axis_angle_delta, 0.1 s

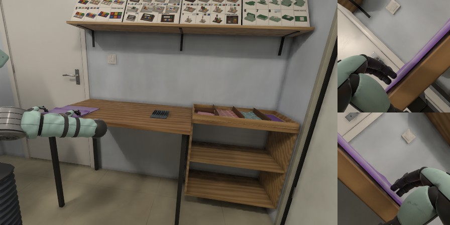R 627 -117 793, 72 0 -70, 70 0 72, 61, tips 12 3 105, 18 76 105, 3 76 105. L 628 122 793, 72 1 -69, -69 0 -72, 61, tips 12 -3 104, 18 -76 105, 3 -76 105. Base. Camera -295 -850 1158, 95 13 -27, 15 -99 6

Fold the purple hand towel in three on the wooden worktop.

right position: 0.0 0.0 -0.1; gripper: 6.1; thumb: 0.0 0.0 0.0; index: 0.0 0.0 0.0; middle: 0.0 0.0 0.0
left position: 0.0 0.0 -0.1; gripper: 6.1; thumb: 0.0 0.0 0.0; index: 0.0 0.0 0.0; middle: 0.1 0.0 0.0
base: 0.0 0.0 0.0
